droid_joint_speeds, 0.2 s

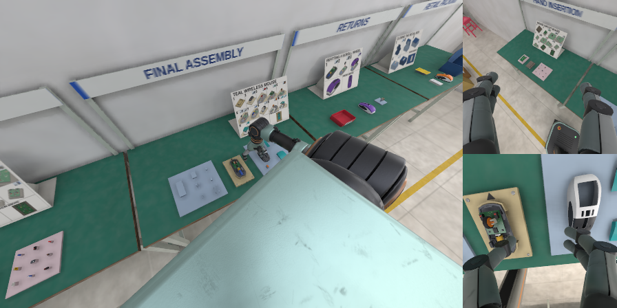R joints -8 42 93 42 -84 111, 376 -461 81, 0 0 -100, -33 -94 0, 78, tips 0 -48 146, 12 47 147, -12 47 146. L joints 54 146 142 -60 71 -39, 303 375 701, 63 38 -68, 39 -91 -14, 126, tips 0 75 145, 12 -74 147, -12 -74 147. Torso joints 872. Base. Head -42 56. Camera 102 -49 814, 42 -37 -83, -67 -74 0

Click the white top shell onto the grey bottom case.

[-0.01, 0.00, 0.02, -0.01, -0.01, 0.02, 0.38, 0.000, 0.000, 0.000, 0.000, 0.000, 0.000, 0.000, 0.000, 0.000, 0.03, -0.10, 0.00, -0.06, 0.08, 0.03, 0.00, 0.000, 0.000, 0.000, 0.000, 0.000, 0.000, 0.000, 0.000, 0.000, 0.000, -0.053, -0.251, 0.16, 0.00, 0.00]
